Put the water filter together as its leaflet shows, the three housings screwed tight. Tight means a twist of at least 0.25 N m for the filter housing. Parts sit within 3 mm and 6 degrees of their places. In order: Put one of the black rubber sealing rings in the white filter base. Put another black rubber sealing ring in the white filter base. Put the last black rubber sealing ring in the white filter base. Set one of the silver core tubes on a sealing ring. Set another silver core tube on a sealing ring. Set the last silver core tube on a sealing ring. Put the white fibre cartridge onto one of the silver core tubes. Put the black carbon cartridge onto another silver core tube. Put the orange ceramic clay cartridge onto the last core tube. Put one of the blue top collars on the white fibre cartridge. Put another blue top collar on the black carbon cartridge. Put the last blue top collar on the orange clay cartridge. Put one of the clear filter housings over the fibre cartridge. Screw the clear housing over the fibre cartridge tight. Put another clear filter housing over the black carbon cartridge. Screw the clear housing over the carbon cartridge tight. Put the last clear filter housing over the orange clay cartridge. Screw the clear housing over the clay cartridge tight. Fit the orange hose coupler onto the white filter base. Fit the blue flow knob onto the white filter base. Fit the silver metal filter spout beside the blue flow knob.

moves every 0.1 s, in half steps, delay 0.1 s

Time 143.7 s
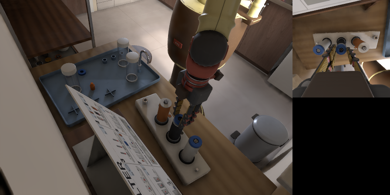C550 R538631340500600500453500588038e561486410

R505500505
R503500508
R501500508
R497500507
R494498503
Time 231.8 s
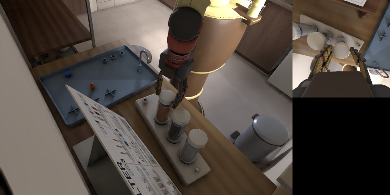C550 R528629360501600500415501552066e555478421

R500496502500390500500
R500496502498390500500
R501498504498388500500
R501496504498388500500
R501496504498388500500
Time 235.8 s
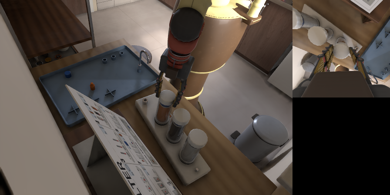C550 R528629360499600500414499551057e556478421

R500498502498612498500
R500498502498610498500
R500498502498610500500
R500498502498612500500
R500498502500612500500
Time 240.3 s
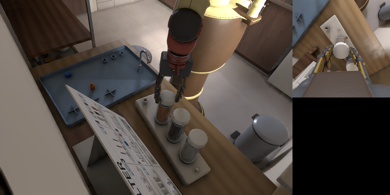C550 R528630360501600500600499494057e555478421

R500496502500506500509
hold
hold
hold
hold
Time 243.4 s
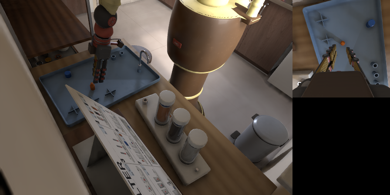C550 R454656408479597489453500588036e509494440

hold
R500496500
hold
hold
hold
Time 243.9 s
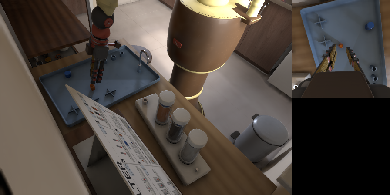C550 R452657408478597489453500588036e507496441

R498516498
R493534495
R491546493
R489542494
R493536497
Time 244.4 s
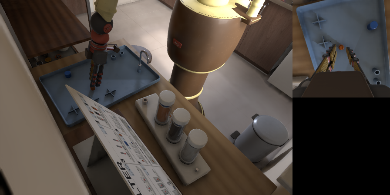C550 R450663407479597489453500588036e505502439

R496524501
R498510502
hold
R502498502
R502498502500498500475
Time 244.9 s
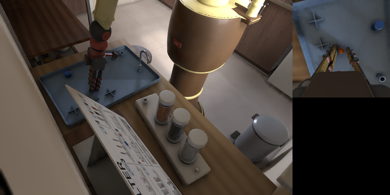C550 R449669406478597489453500588036e503507438

hold
R502496502
hold
hold
hold
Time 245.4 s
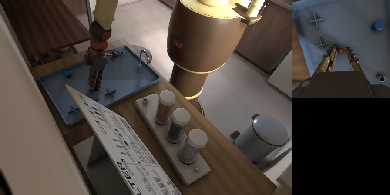C550 R449669406479597489452500588034e502507438

hold
hold
hold
hold
hold
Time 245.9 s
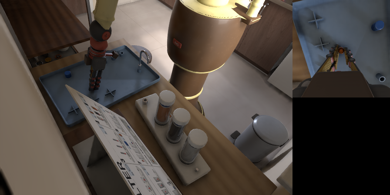C550 R449669406479597489452500588020e502507438

hold
R502484502
R504466499
R514440488500502500500
R532422473
R550418456500504500500
R564426444500508500500
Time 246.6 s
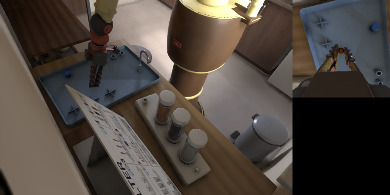C550 R451660404478597489453500588020e508498438

R573436435500512498500
R577442432500516498500
R579446432500520498500
R579448432500524500500
R579448432500526500500
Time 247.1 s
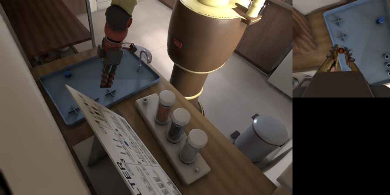C550 R469644387477597491463500593020e525486431

R579450432500528498500
R578452430500528498500
R578454430500528498500
R580456429500528498500
R580458429500528498500
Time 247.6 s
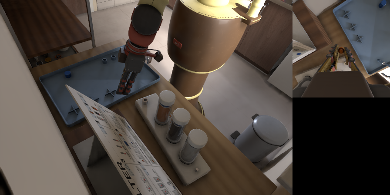C550 R489632369476597497487499599020e542481424

R580458427500528500500
R582460427500528500500
R584464427498528498500
R582466429498528498500
R582468427500528498500
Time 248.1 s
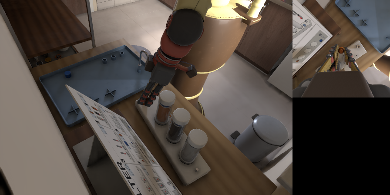C550 R510622350475597503511499599020e556480417

R582470427500528498500
R582472427500530500500
R584474427500530500500
R584476427498528500500
R584478427498524498500
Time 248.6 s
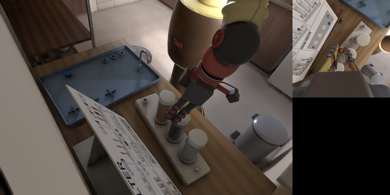C550 R531616331477597510537499593020e567485407

R584482427498520498500
R582492429500516498500
R570514439500510500500
R555536451498506500500
R536566470
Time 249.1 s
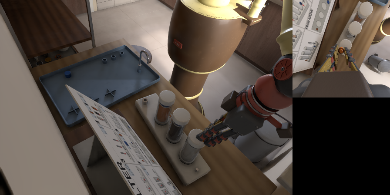C550 R551614312479597514552499586020e576496396

R520588485
R508606497
R502608500
R501600504
R501582504
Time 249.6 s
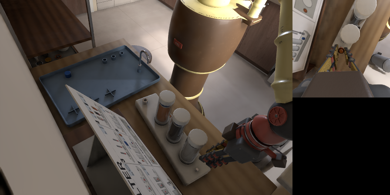C550 R557636307480597514553499585020e578513387

R499556506
R499534504
R499512504
hold
hold
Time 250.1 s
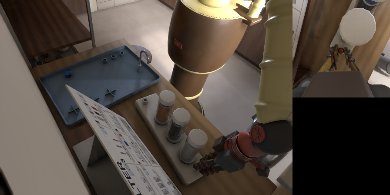C550 R557651307480597513552500585020e578522385

hold
hold
R501500504
R499506504
R499512504
R499518504
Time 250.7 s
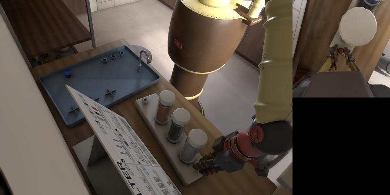C550 R557651307480597513552500585020e578522385

R501518504
R501516504
R500508502
R498504502
R500500500
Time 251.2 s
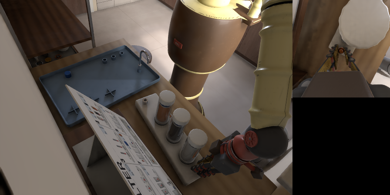C550 R557657307480597513552500585020e578526384

R502498502
R505498503
hold
R501498506
R499500508
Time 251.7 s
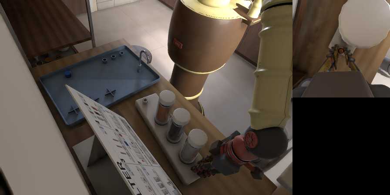C550 R557657307479597513552500585020e578526383

R497500507
R497498505
R498496502
R498496500
R502496500
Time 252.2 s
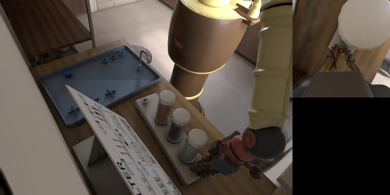C550 R556657307480597513552500585020e578526384

hold
R505498503
hold
R501498504
hold
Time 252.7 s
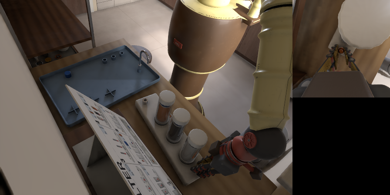C550 R557658307479597513552500585020e578527383

R499496504
R499496504
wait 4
R501494504
hold
hold
hold
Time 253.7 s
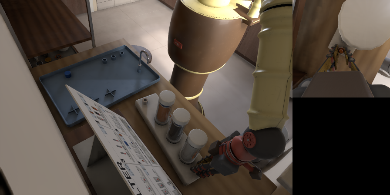C550 R557658307480597513552500585020e578527383

R501502504
R501510504
R501516504
R499514504
R499508504
hold
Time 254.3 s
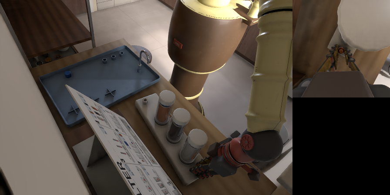C550 R557660307480597513552500585020e578529383

hold
R501498504
R501494504
R501492504
hold
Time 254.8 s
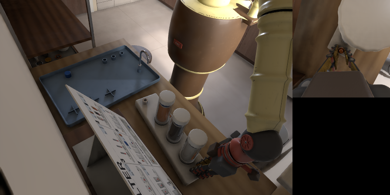C550 R557660307480597513552499585020e578529383

hold
R501492504500500500515
R501492504500500500511
hold
hold
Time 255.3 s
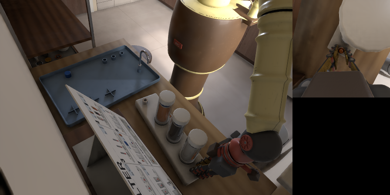C550 R557660307480597513552499585020e578529383

hold
hold
hold
hold
R500490502
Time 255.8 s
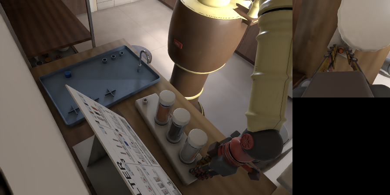C550 R557660307480597513552499585031e578528383

R501476504
R501450504
R501422504
R500396502
R501384504
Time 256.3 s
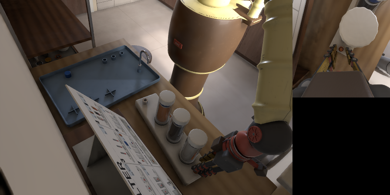C550 R557649307480597512552500585031e578522385

R497378507
R491378509
R477388522
R457404539
R436428556
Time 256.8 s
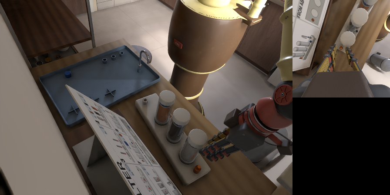C550 R554621310480597512552500585031e577502392

R420452571502498500500
R413474578502496500500
R409484580500496500500
R409490580500494500513
R409494580500492500500
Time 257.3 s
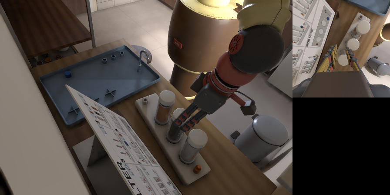C550 R533612327480597511550500587031e568487404

R411500580500492500500
R411504580500492498500
R411508580500492498500
R409510578500492500500
R411514580500492500500
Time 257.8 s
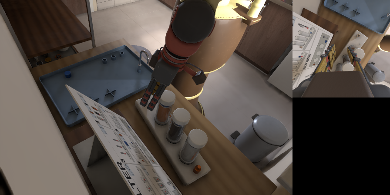C550 R509614347481598509543500590044e556480415

R411518580500492500500
R411520578500492500500
R413524578500492500500
R413528578500492500500
R413530578500492500500
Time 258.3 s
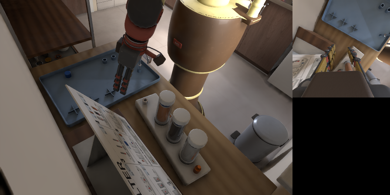C550 R486620366482598508537500593044e544479424

R414532577500492500500
R414534575500492500500
R414538575498494500500
R416540575500494500500
R416542575500492500500
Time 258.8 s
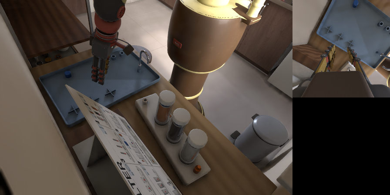C550 R464630385483598506531500595044e530484431

R416542571500492500500
R418546573498492500500
R418548571498492502500
R420550573500494502500
R420550571500494500500
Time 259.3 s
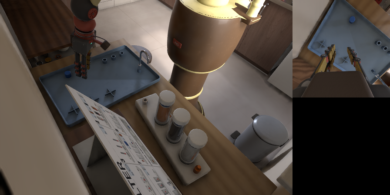C550 R443642403483598504524500597044e514493438

R420552571
R419554569498496502500
R427552565
R436546556500498502500
R450534544
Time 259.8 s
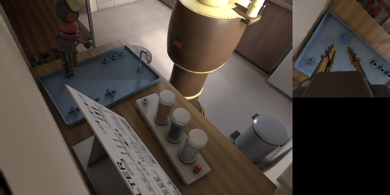C550 R423656420484599503521500598044e499507447

R468522529
R486510514
R497500505
hold
hold
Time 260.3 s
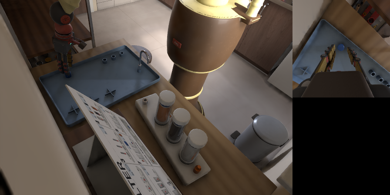C550 R416661425483599504520500598044e494515450

hold
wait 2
R504496499
R504496497
hold
hold
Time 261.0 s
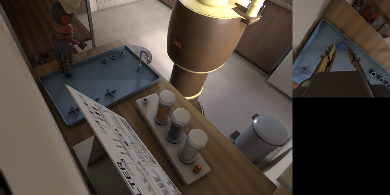C550 R417661425483598504520500598044e494514450

hold
R500510502
R498524502
R499534504
R496532503
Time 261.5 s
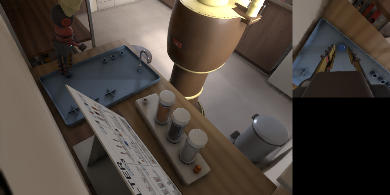C550 R416665425483599504521500598044e493517450

R496524503
R498516500
R500506500
hold
hold
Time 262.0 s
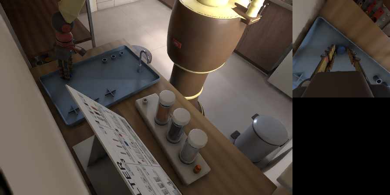C550 R415670425483599504521500598044e492522449

R502496502500500500475
hold
Re491504495
hold
R504496499
hold
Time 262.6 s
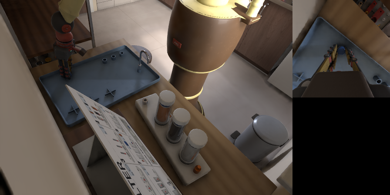C550 R415670425483599504520500598028e491522449

hold
hold
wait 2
R502480500
R506462499
R523438491
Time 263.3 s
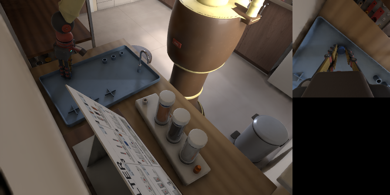C550 R415669425483599504521500598028e491521449

R548430483500496500500
R573430471500488500500
R594442464500482498500
R603458458502472498500
R601470459502464498500
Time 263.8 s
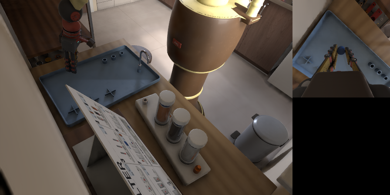C550 R428654420482598502513501599028e501504447

R597482459500460498500
R593486462500460498500
R592490464500460498500
R590492464500460498500
R592496464500458498500
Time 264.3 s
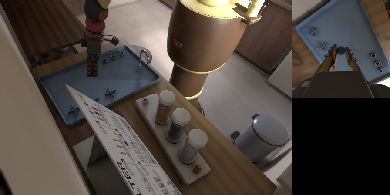C550 R452649409482598497480500598028e513493442

R591496462500458498500
R591496462500458498500
R592498464500460498500
R592500466500460498500
R590500464500460500500
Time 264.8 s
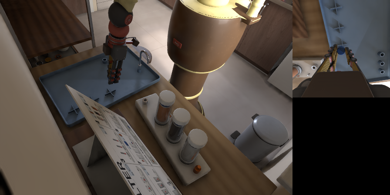C550 R475649399485599492447499585028e523487437

R590500464500458498500
R590498464498458498500
R590498464498460498500
R591498462500460498500e538498468
R599500461500460498500e546500469
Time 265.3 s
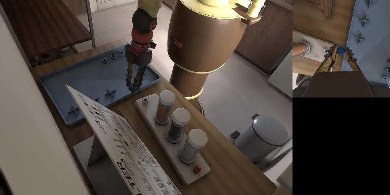C550 R498649390489598487421499561028e534484430

R603498456500464498500
R599500461500474498500
R584494465498484498500
R561498477498492498500
R536496485
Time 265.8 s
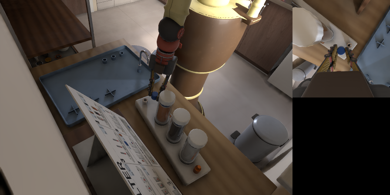C550 R522650380493599485408499539028e546483423

R517496493
R504496499500500500500
hold
hold
hold
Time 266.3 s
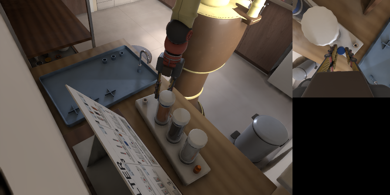C550 R527650378493599484407500537028e549483421

hold
hold
R501498506
hold
hold
hold
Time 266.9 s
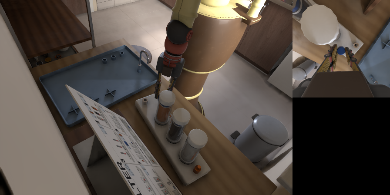C550 R527650378493599484407499537028e549483421

R498500502
R498506502
R498512502
R498518502
R498520502
R501520504
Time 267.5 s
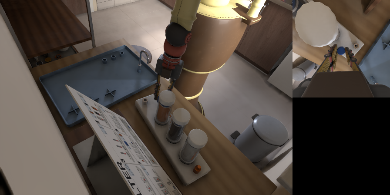C550 R526653378493599484407499537028e548486420

R500516502
R503516504
R500510502
R498506502
R498500500
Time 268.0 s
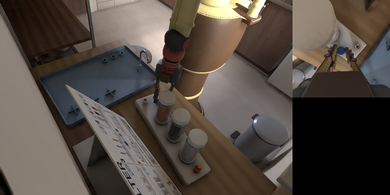C550 R526658378493599485407499537028e548490419

R502500502
R505500503
R505502505
R503502508
R501502508
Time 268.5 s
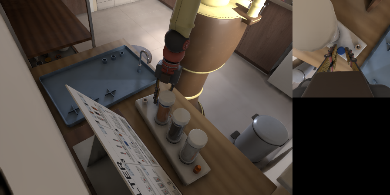C550 R526658377493598484407499537028e548491419

R499502508
R497504507
R499504504
R500504502
R502504502
